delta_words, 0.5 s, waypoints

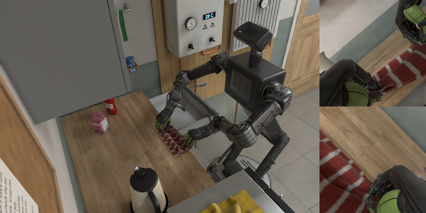R -64 1076 1112, -1 100 -1, -80 -1 -59, 1, tips 17 46 118, 21 60 123, 4 64 123, -12 66 122, -28 69 110. L 63 1070 978, -51 85 -14, 83 53 21, 0, tips 16 -40 125, 24 -52 126, 3 -53 126, -12 -47 122, -28 -49 110. Base. Camera 2002, -6 62 78, 100 9 0

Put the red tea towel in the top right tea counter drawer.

R left 4 near 4 close 1t500501501i499495499m500496500r500492500l500492499 L away 1 tipleft 1t503468485i495516493m501508496r500499500l500500500 B500500500
